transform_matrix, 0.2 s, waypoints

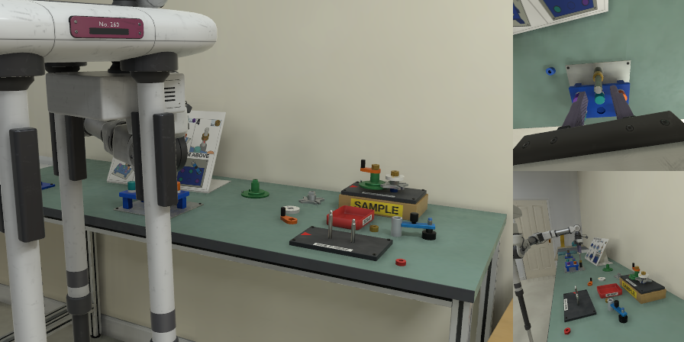R 612 402 166, 0 0 -100, 37 -93 0, 41. Base. Camera -543 -990 500, 73 65 -21, 67 -75 1
matrix: 0.928 0.372 0.002 0.612 0.372 -0.928 -0.002 0.402 0.001 0.003 -1.000 0.166; gripper: 0.041
base: 0.000 0.000 0.000

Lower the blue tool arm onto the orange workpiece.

matrix: 0.928 0.373 -0.003 0.622 0.373 -0.928 -0.001 0.371 -0.003 0.000 -1.000 0.189
